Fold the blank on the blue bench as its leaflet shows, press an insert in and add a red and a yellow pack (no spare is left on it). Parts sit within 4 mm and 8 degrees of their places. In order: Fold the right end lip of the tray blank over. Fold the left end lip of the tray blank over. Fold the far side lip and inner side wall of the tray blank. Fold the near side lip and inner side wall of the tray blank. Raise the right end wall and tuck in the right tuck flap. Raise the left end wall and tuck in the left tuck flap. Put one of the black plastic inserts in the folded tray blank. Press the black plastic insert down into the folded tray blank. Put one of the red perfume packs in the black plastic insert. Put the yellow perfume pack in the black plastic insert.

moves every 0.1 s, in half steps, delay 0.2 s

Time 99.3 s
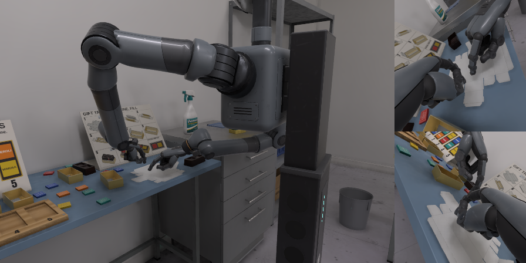C512 R461606518465593504407464511000t535577594i530610621m506541564r487537560e587572541 L435595507503599510475510404000t535423595i530390620m506460564r487463559e441484422

hold
hold
hold
hold
Lt500502502
Lt499515515i500501501m500500502
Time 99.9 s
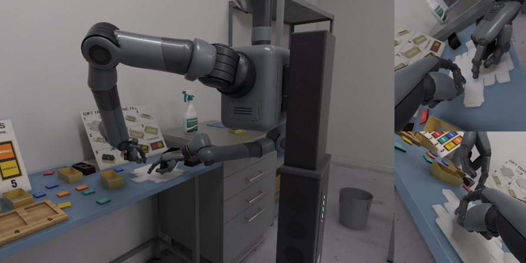C512 R461609517464593506409463517000t535577594i530610621m506541564r487537560e587574532 L435595507503600510475510404000t535423595i530390620m506460564r487463559e441484422

Lt493547530i500503502m500499505r500499502
Lt487572527i500504503m500497508r500499504
Lt486565514m500498507r500498506
Lt488548499m500498505r500498505
Lt493525495m500499503
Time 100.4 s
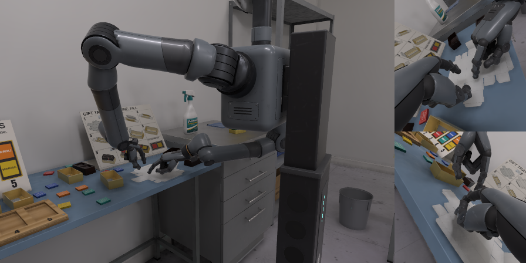C512 R461609517464593506409463517000t535577594i530610621m506541564r487537560e587574532 L435595507503599510475510404022t530464623i529392622m506459569r487462561e441484422

Lm500499502
hold
hold
hold
hold
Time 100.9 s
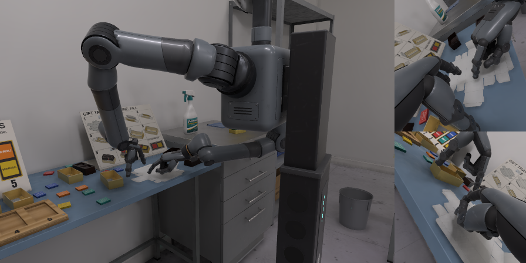C512 R461609517464593506409463517000t535577594i530610621m506541564r487537560e587574532 L435595507503599510475510404070t517512622i529394624m506457575r487460566e441484422

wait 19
Lt500498501i500501500
L500504498t499487502i499506502
L500508498500502500500t500483499i499511501
L498512498t500485497i499515500
L500514500t500489491i499511498
L500518500t500489486i499510491
L498520500t500489488i499511485
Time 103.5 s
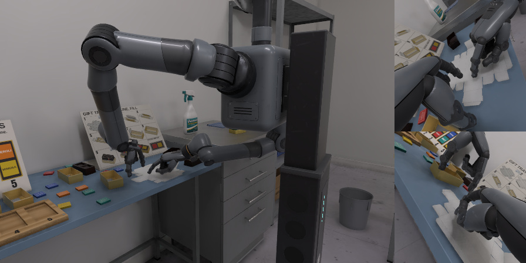C512 R461608517464593506409463517000t535577594i530610621m506541564r487537560e587574532 L435596506503599510474510404048t517496622i528407625m506456575r487460566e441485423

L498522498t500490493i499511487
L498522498t500490498i499510493
L498526498t500489499i499510498
L498526498t500490499i499511499
R500506500 L498528498i499512500
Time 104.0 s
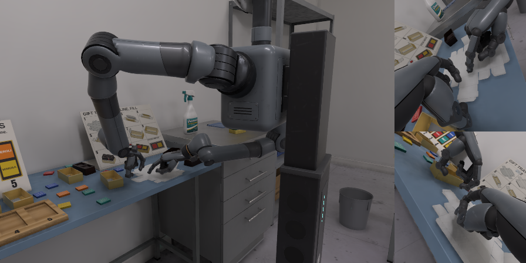C512 R461609517464593506409463517000t535577594i530610621m506541564r487537560e587574532 L435602506503600509474510404023t517480608i527425610m506456575r487460566e440490423

R498512500502500500500 L498528498t500496500i499510500
R498514500 L500524500t500497500i500505500
R500510500 L500520500t500496500i500503499
R502508500 L504512503t500504500i500503499m500500499
R502508500 L503502505t500503500i500501500m500499500
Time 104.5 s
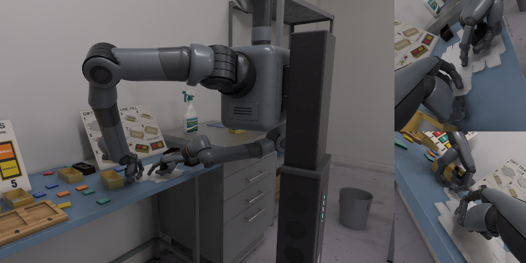C512 R460611517464593507409463517000t535577594i530610621m506541564r487537560e587574531 L434609506503600510474510404004t517469608i525440609m506456575r487460566e440496424

R500508500 L505500507t500498500
R500510500 L505500507t500497500
R500512500 L503502505t500496500
R500512500 L502500502502500498500t500499499i500502499m500501499
L502492502506500499500t500497499i499504498m500501497r500500498
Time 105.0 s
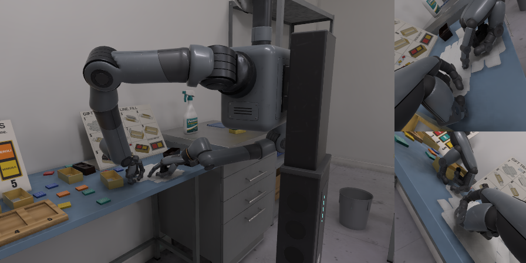C512 R461613517464593507409463517000t535577594i530610621m506541564r487537560e587574531 L435611507503600510474510404003t517468607i525442609m506456575r487460566e440498424

L502486502510500497500i500505498r500500497
Ri500498501 L504484503t500499501i500498501m500500501r500500501
Ri500497501 L504484503504500499500
L505482507
L507480511504500499500
